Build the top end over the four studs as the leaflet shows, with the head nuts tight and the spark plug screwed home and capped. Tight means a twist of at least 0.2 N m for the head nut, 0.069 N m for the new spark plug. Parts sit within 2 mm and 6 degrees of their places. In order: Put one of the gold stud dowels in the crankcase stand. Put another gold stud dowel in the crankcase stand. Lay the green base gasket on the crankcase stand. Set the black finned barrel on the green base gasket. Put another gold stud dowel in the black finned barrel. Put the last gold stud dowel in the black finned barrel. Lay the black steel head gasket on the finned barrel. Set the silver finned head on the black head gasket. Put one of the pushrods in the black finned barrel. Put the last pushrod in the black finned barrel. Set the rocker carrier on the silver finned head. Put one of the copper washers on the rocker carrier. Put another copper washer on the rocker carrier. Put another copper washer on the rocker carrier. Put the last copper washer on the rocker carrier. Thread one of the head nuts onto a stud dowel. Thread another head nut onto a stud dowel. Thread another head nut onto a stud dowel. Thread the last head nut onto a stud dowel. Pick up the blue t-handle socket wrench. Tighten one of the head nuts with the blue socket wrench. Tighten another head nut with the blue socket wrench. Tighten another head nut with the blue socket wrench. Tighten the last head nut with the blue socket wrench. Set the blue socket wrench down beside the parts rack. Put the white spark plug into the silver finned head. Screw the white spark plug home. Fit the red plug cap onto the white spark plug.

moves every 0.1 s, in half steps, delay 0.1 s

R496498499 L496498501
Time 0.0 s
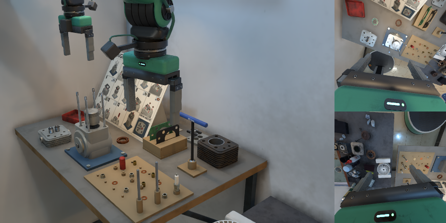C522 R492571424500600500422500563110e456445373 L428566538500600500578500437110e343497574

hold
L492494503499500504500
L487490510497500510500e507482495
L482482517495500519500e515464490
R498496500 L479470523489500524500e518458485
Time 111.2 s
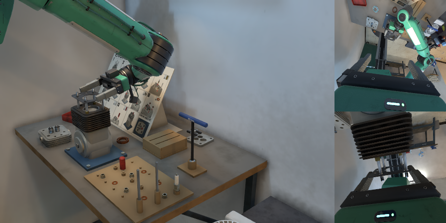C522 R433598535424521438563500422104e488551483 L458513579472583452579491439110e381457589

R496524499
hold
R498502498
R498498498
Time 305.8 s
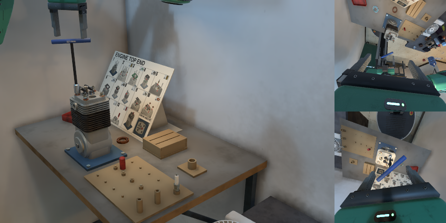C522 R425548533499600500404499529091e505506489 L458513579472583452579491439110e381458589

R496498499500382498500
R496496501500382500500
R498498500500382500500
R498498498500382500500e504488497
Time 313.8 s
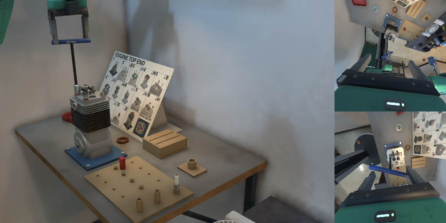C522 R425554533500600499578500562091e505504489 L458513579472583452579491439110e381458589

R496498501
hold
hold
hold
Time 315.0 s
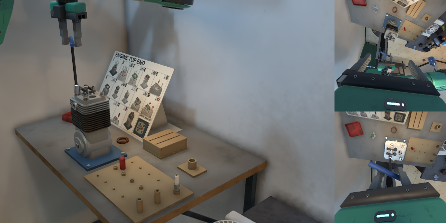C522 R425555533499600500577500436036e505509488 L458513579472583452579491439110e381458589

R498498498500620498500
R498498498500618500500
R498498500500618500500
R498498500500618500500
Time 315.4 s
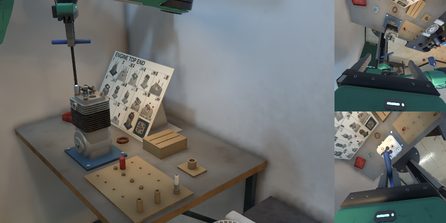C522 R425555533500600500499500400013e504512488 L458513579472583452579491439110e381458589

R498498500500618500500
R496498499500620500500e498510498
R496498499500620498500e505478503
R498498498500618500500
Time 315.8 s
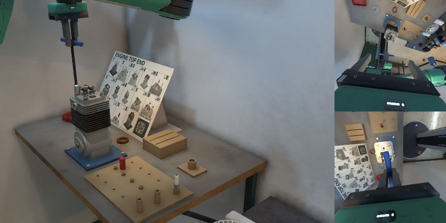C522 R425555533500600500421500439013e504515488 L458513579472583452579491439110e381457589

R498498498498618500500e500502498
R498498498498618500500
R498498498500620500500
R498498498500620498500e504492499
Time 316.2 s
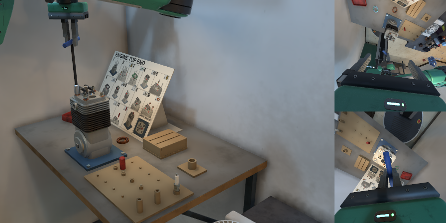C522 R425555533499600500403499523013e504514488 L458513579472583452579491439110e381458589

R498498498498618498500e505476503
R498498498498618500500
R498498498500618500500
R498498498500610500514
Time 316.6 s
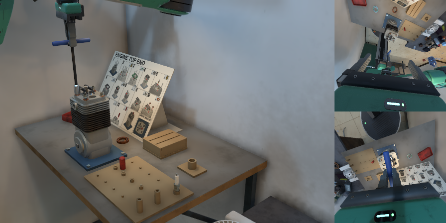C522 R425555533499600500457500590013e504513488 L458513579472583452579491439110e381458589

R496498501500570500509
R496498501500526498500
Re502492502
hold
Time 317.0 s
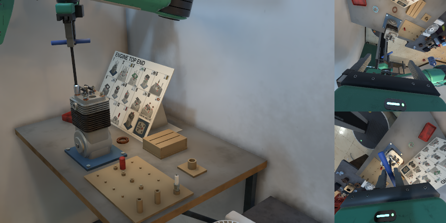C522 R425555533500600500498500600022e504516488 L458513579472583452579491439110e381458589

hold
hold
hold
R498476498500450500540
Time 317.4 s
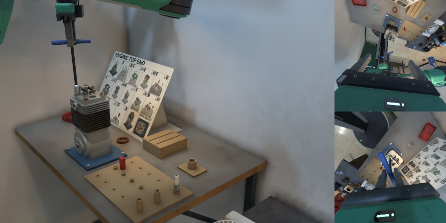C522 R425555533500600500498500600022e504515488 L458513579472583452579491439110e381458589

R496456501500400500540
R496464501500382500540
R496486499500382500533
R498498498500382500500
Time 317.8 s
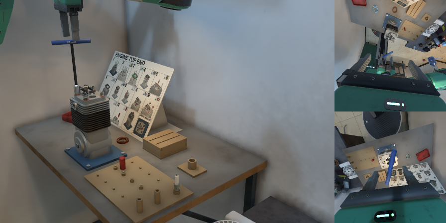C522 R425549533500600500434500575082e504509490 L458513579472583452579491439110e381457589

R498500500500382500500
R498498500500382500500
R498498500500380500500
R498500498500380500500
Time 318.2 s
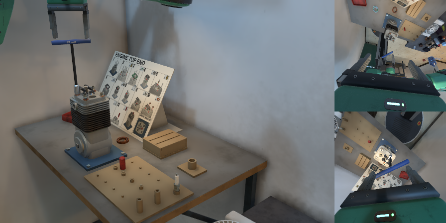C522 R425549534500600500401500484091e505508489 L458513579472583452579491439110e381458589

R498500498500382500500e504486497
R496498499500382500500
R496496499500382500500
R496498499500382500500
